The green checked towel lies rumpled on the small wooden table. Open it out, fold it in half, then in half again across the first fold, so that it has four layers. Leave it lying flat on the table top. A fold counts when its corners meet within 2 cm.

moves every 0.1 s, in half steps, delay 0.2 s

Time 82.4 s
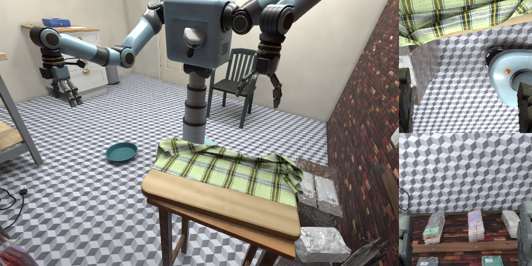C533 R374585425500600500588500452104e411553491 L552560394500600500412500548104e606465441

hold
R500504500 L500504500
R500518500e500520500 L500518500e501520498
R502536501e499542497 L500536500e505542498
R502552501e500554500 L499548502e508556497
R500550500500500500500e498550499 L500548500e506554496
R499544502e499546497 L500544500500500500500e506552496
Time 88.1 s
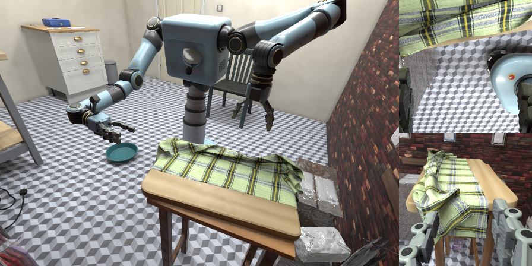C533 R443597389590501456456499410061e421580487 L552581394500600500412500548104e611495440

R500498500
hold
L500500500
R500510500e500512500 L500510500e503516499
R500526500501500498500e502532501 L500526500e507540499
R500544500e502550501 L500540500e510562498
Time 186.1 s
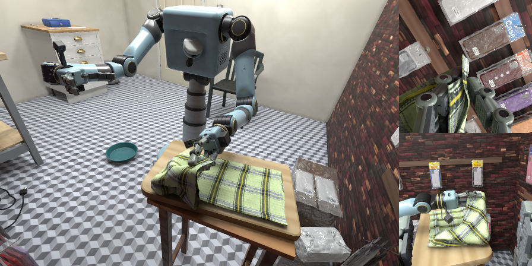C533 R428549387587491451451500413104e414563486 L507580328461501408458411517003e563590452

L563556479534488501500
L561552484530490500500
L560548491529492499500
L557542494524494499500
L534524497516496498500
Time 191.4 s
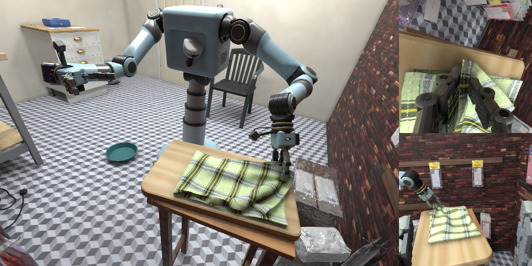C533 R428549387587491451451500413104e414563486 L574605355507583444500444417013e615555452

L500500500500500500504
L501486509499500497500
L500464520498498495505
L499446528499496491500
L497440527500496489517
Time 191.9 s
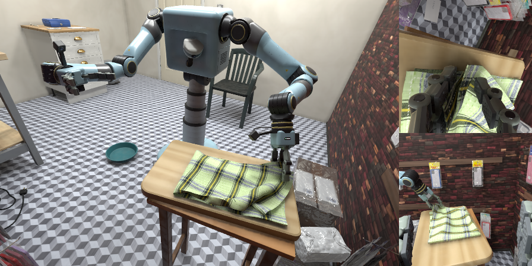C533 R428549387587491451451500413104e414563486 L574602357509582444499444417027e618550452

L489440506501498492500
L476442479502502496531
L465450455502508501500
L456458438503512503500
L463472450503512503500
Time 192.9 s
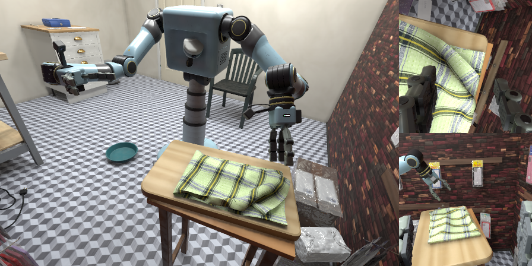C533 R429549387587491451451500413104e414563486 L565583348509583445492446416064e603560442

L491506466498516495465
L485510453499524493500
L484510450499526493468
L482512449497526492500
L482516449497526492491
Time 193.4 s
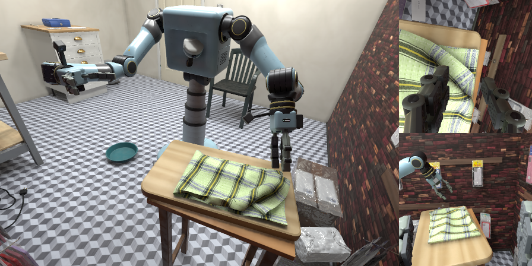C533 R429549387587491451451500413104e414563486 L562585339504583444476446419017e595565438

L481522453498526490500
L480528459497524492493
L482532464497520492500
L483536469499518493500
L487528479498514495500
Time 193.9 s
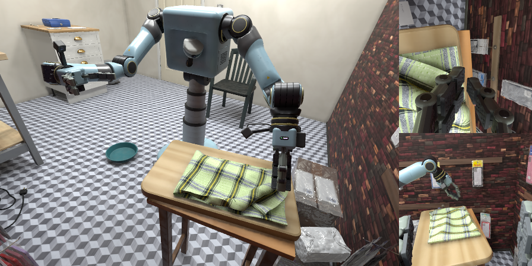C533 R429549387587491451451500413104e414563486 L558592328498582442457447427000e583568433

L493512491
hold
hold
hold
L501502503
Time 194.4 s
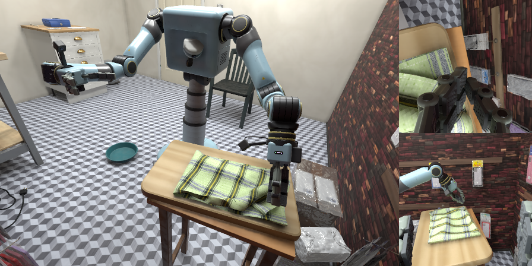C533 R429549387587491451451500413104e414563486 L556596324496581442449448431000e579569432

L502506505
L502508505
L500508504
L500508504
L502510505
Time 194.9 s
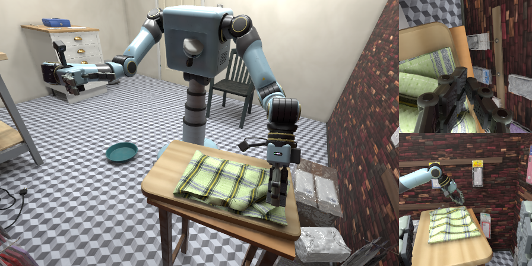C533 R429549387587491451451500413104e414563486 L556599325496581442449448431000e580570433

L503510503
L501510503
L499510502
L501510503
L501510503
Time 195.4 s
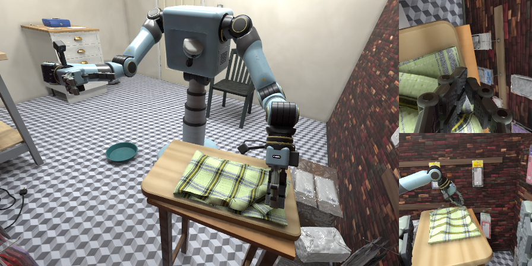C533 R428549387587491451451500413104e414563486 L556602326496581442449448431000e580571434

L499510502
L499510502
L500510500
L502508501
L500506500
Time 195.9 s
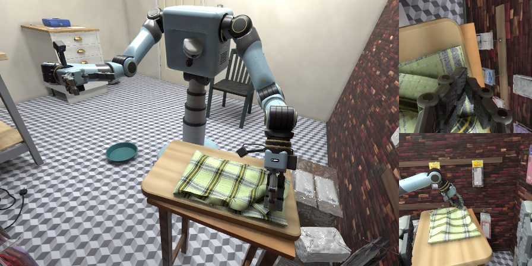C533 R429549387587491451451500413104e414563486 L556605326496581442449448431000e580572435

L499506502
L499506502
L502506501
L502506501
L500506500
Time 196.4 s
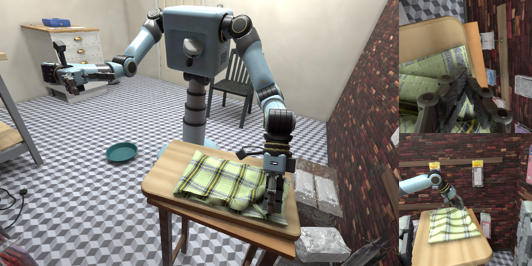C533 R429549387587491451451500413104e414563486 L556606326496581442449448431000e580572435

L500504500
L500504500
L501506503
L504504500
L500498500
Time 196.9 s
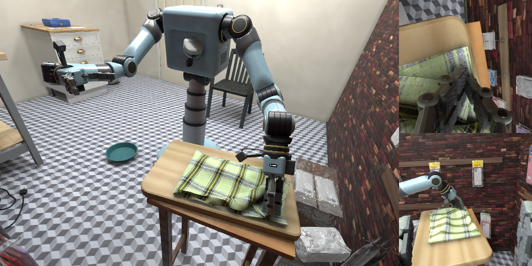C533 R428549387587491451451500413104e414563486 L556608326496581442449448431000e579573435

L499500502
hold
hold
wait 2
L516502492
L531502483
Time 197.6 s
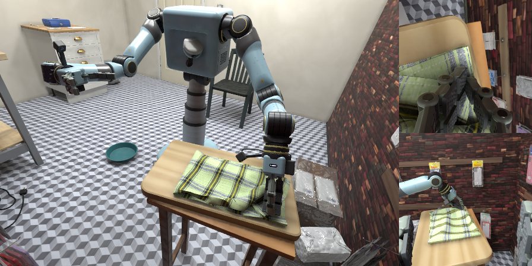C533 R429549387587491451451500413104e414563486 L556608326496581442449448431000e579573435

L538502481
L536500482
L524500490
L510496496
L502480501
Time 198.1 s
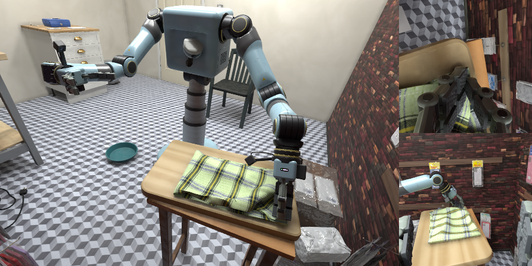C533 R428549387587491451451500413104e414563486 L564608322495581442450448431000e581569433

L499462502
L497440516
L496430531
L498454525
L499484508
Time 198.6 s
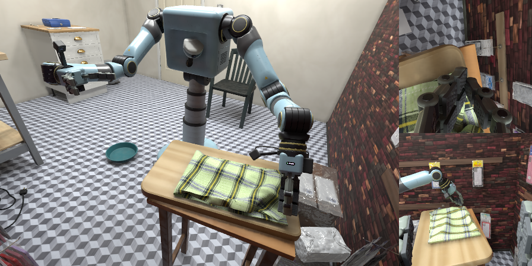C533 R429549387587491452451500413104e414563486 L564597325496581442449448431000e586567434

L498500499502500501500
hold
L497502501
L488528493
L478554484
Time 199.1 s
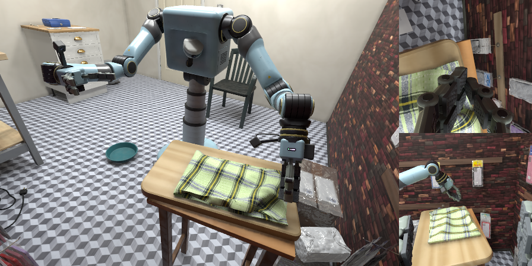C533 R428549387587491451451500413104e414563486 L564595326496582442450448431000e587567434

L480554485
L489540491
L494526498
L498518499
L502510501
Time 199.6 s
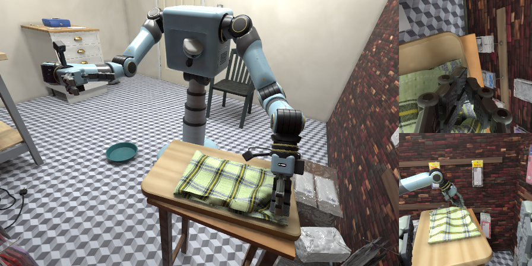C533 R429549387587491451451500413104e414563486 L559607323496582442450448431000e579571433

hold
L510500498
L520500493
L526500489
L526500489
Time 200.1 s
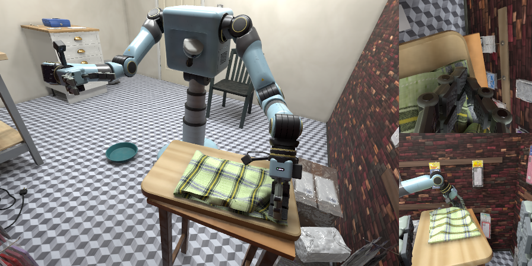C533 R428549387587491451451500413104e414563486 L561608323496582442450448431000e580570433

L525500491
L525500493
L515498495
L505494498
L500480500
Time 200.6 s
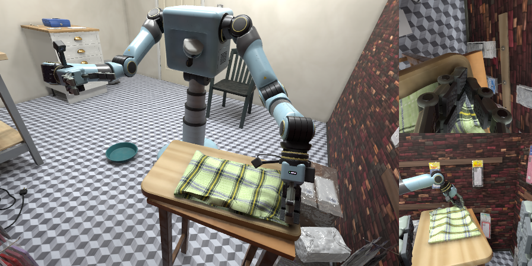C533 R429549387587491451451500413104e414563486 L567608320495582442450448431000e582568432

L498460504
L488440523
L480430543
L483454534
L493484512
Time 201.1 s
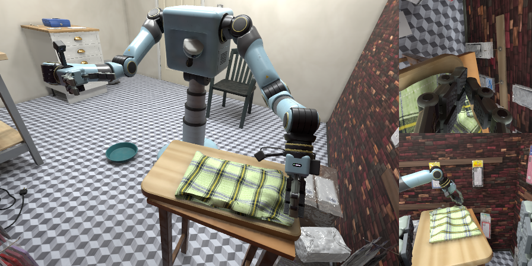C533 R429549387587491452451500413104e414563486 L565596325496581442450448431000e587566433

hold
hold
L473496534500502500500
L444492566
L433492578500504500500
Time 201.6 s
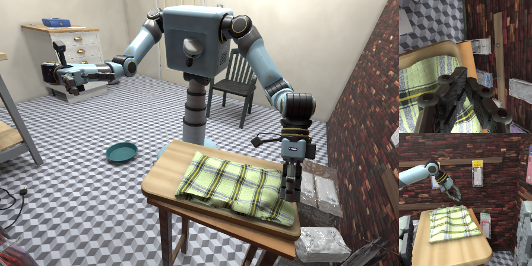C533 R428549387587491451451500413104e414563486 L564594327496582442450448431000e589567435

L433494576502504501500
L433496576502504501500
L431496577502504501500
L433500578502504501500
L433506576502506501500
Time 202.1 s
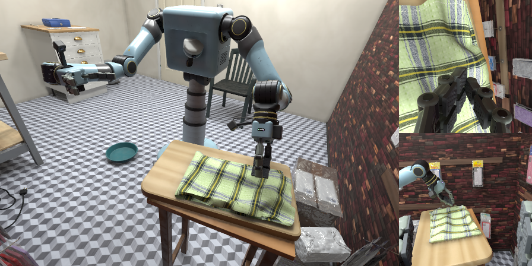C533 R429549387587491452451500413104e414563486 L546593347494581442447448433000e589575444

L435516577
L438524576502504501500
L439530572502504501500
L444534566
L462538549500502500500
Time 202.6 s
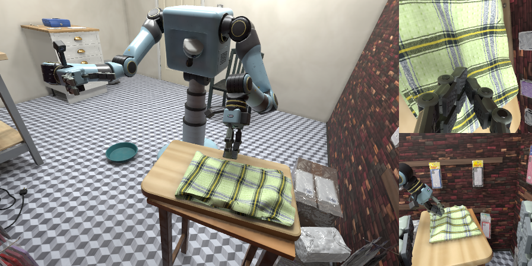C533 R429549387587491452451500413104e414563486 L527597370491582443445449435000e578588455

L479538528
L493524512
hold
L499500502
hold
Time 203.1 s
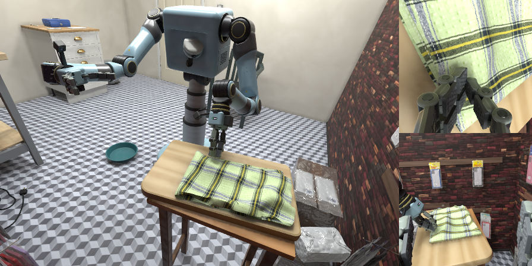C533 R429549387587491451451500413104e414563486 L521605377491582443444449435000e570595465

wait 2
L500500500
L499504497
L498508495
L498510495
L500508496
L501506498
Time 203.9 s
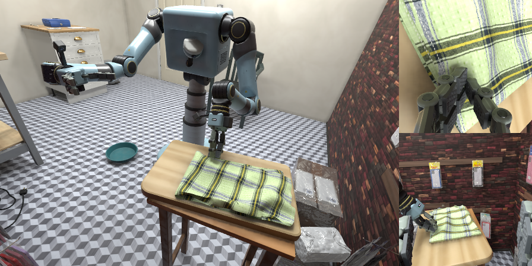C533 R428549387587491451451500413104e414563486 L521607376491582443444449435000e570595465

L500504500
L499504502
L499504502
L500504500
L500504500
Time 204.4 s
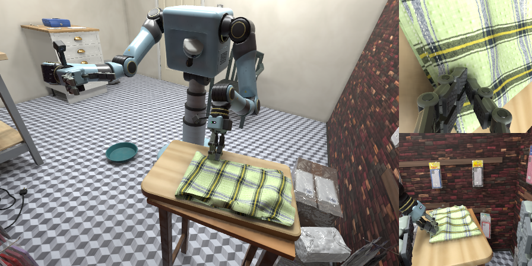C533 R429549387587491451451500413104e414563486 L521608376491582443444449435000e569595466

L502504501
L500500500
hold
L500500500
hold
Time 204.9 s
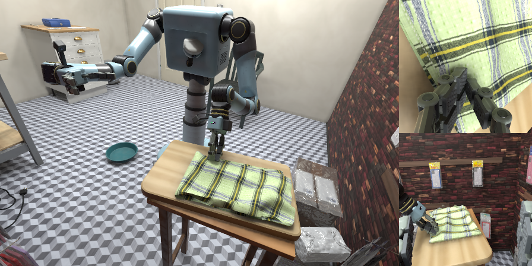C533 R429549387587491451451500413104e414563486 L521608376491582443444449435000e569595466

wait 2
L491500505
L484500508
L478500510
L476500510
L479500509
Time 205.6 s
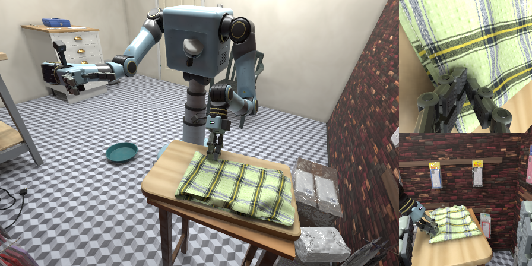C533 R429549387587491451451500413104e414563486 L518608377491582443444449435000e565597467

L484498508
L490498504
L497494501
L500480500
L502462501
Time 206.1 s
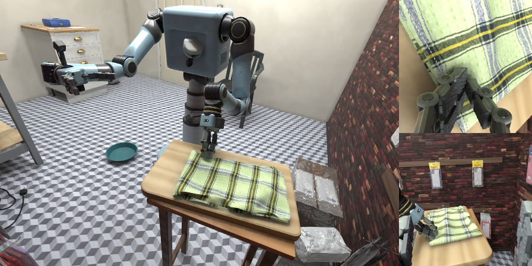C533 R428549387587491451451500413104e414563486 L514608378491582443444449435000e559598469

L507446499
L513440495
L510462496
L504486500
hold
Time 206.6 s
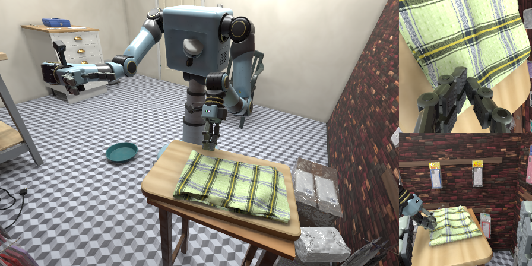C533 R429549387587491451451500413104e414563486 L516596378491582443444449435000e561595461

hold
L543500486500486500500
L585502473501472498500
L603504467503468499500
L600502468500468500500
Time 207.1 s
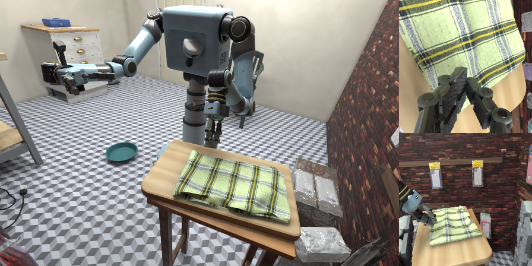C533 R428549387587491451451500413104e414563486 L522596376495582443449449431000e571592458

L600502468500468500500
L601504471501466498500
L602504474501466498500
L603508478501468498500
L603512482501468498500
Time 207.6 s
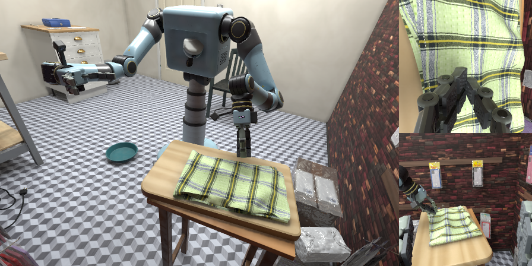C533 R428549387587491451451500413104e414563486 L550597367513582445472450418000e595577452

L598518489501470498500
L576524495501480498500
L548528499
L522518500498498499500
L506504500
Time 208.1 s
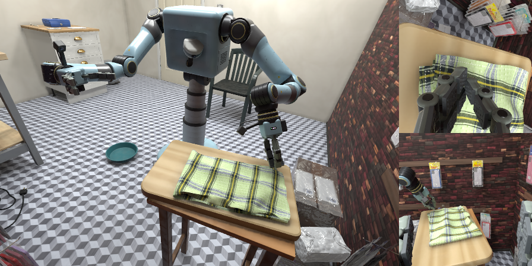C533 R429549387587491451451500413104e414563486 L575603363527582450492451413000e610563453

hold
hold
L499500502
L499504502
L500508500
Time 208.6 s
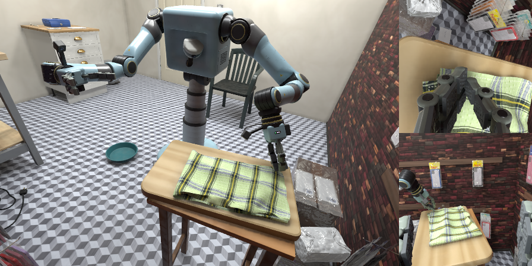C533 R429549387587491451451500413104e414563486 L576604363527582450492450414000e611563453

L500510500
L500510500
L499510502
L499508502
L502504501
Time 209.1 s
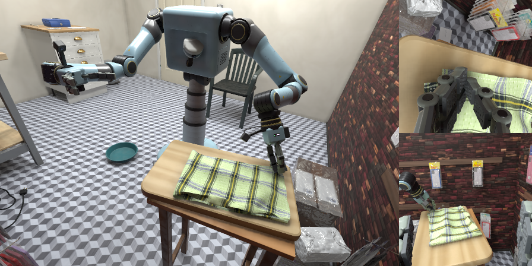C533 R429549387587491451451500413104e414563486 L576607363527582450492450414000e610565454

L502502501
L500504500
hold
L500504500
L500500500
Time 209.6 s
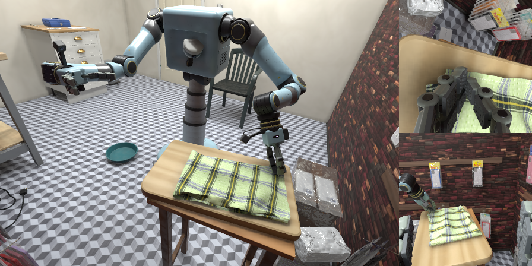C533 R428549387587491451451500413104e414563486 L576608363527582450492450414000e609566455

hold
hold
hold
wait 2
L496500509
L491500516
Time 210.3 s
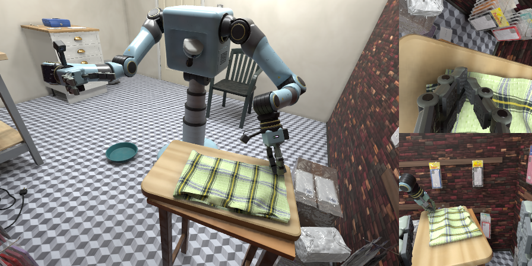C533 R429549387587491451451500413104e414563486 L576608363527582450492450414000e609566455

L490500520
L488500519
L489500517
L489500515
L494498508
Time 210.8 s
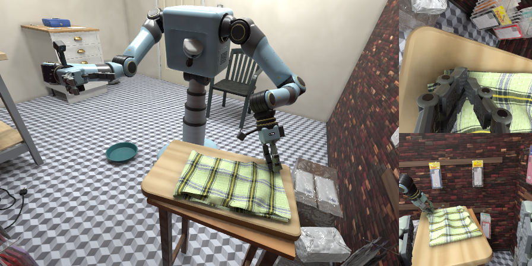C533 R429549387587491451451500413104e414563486 L572608368527582450492450414000e609567456

L498494504
L500480500
L502464496
L507450473
L513448449
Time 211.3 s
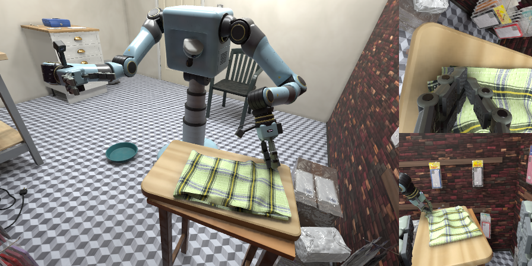C533 R429549387587491451451500413104e414563486 L572602368527582450492450414000e611564455

L510466461
hold
L500498500
hold
hold
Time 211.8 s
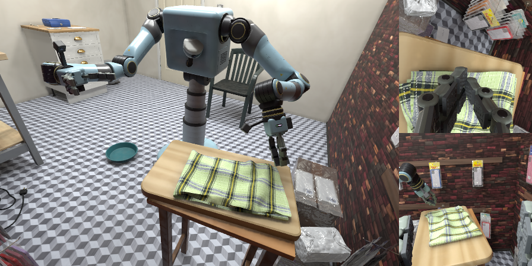C533 R429549387587491451451500413104e414563486 L574597361527582450492450414000e609562450

hold
hold
L505506530
L508516558
L508522564
L506524557502500501500
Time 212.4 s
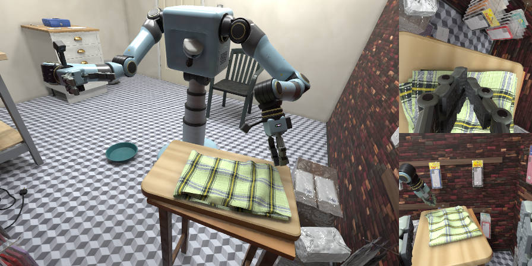C533 R429549387587491452451500413104e414563486 L575598367528582449492450414000e615556453

L504530543
L504530528
L505520515
hold
hold
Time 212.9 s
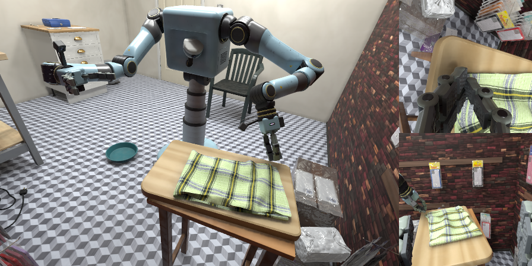C533 R428549387587491451451500413104e414563486 L576605377528582450492450414000e621547456

L499498502
hold
L499502497
L499506493
L499508491
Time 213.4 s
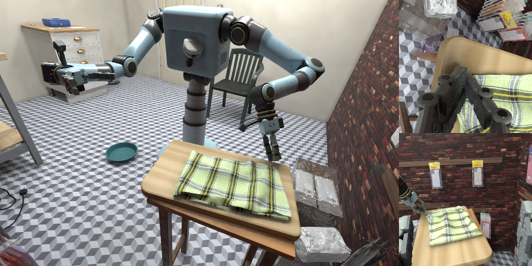C533 R429549387587491451451500413104e414563486 L576605377527582450492450414000e621548456

L500508494
L499506497
L500504500
L502504501
L502504501
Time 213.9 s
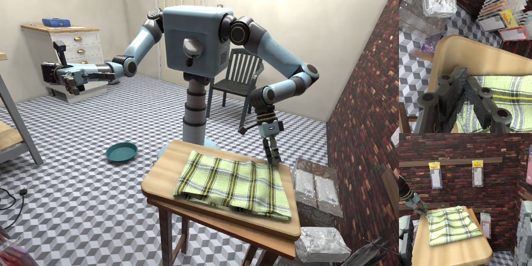C533 R429549387587491451451500413104e414563486 L576608375527582450492450414000e619554457

L499504502
hold
L500498500
hold
hold
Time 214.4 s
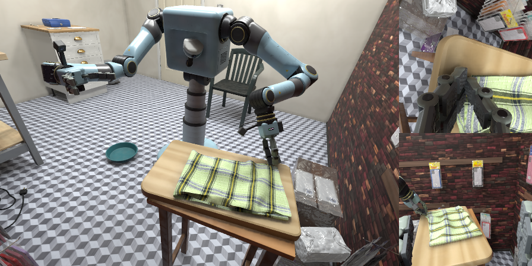C533 R429549387587491451451500413104e414563486 L576608375527582450492450414000e619554458

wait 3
L504500500
L508500497
L509500495
L509500495
L510500496
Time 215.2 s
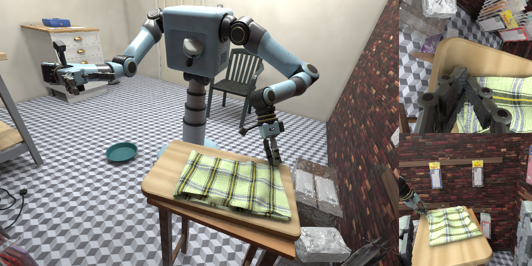C533 R429549387587491451451500413104e414563486 L577608375527582450492450414000e620552457

L511500494
hold
L503498499
L500492500
L500484500
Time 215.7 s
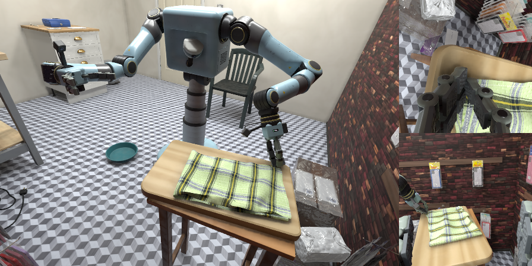C533 R429549387587491451451500413104e414563486 L579608374527582450492450414000e621549456

L500476500
L498474499
L497484501
hold
hold
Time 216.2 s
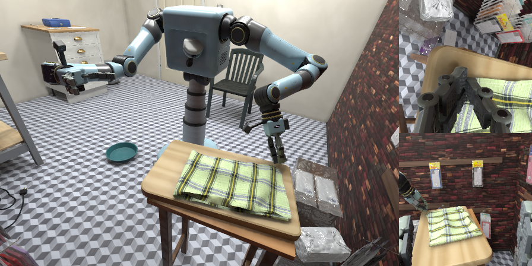C533 R429549387587491451451500413104e414563486 L579603373527582450492450414000e622542453

hold
L514502488
L527504477
L525510476
L518514484
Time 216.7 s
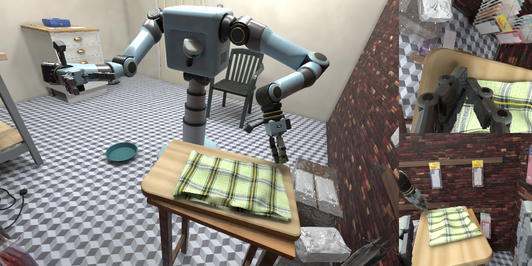C533 R429549387587491451451500413104e414563486 L582604370528582450492450414000e623540453

hold
L503502499
hold
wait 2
L497502501
L497506503
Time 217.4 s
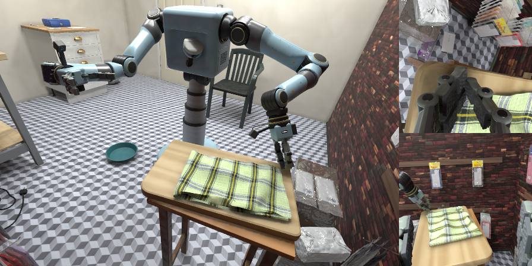C533 R429549387587491451451500413104e414563486 L584606369527582450492450414000e622542453

L497508501
hold
L500502500
L499502502
L499504502
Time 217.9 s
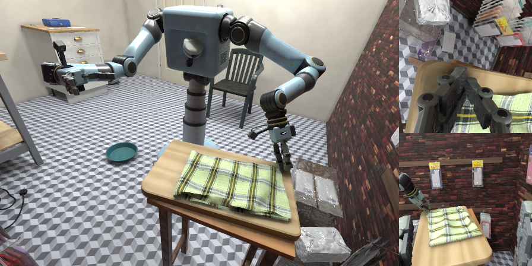C533 R429549387587491451451500413104e414563486 L583607369527582450492450414000e621546454

hold
L500502500
hold
L500498500
hold
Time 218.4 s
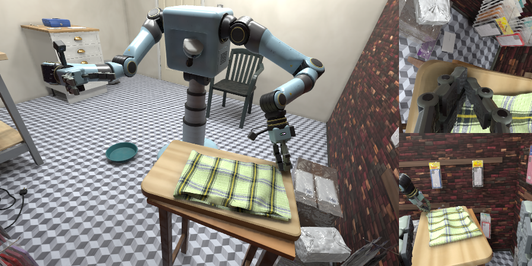C533 R429549387587491451451500413104e414563486 L583608369527582450492450414000e621547455

hold
hold
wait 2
L500500506
L498500510
L495500511
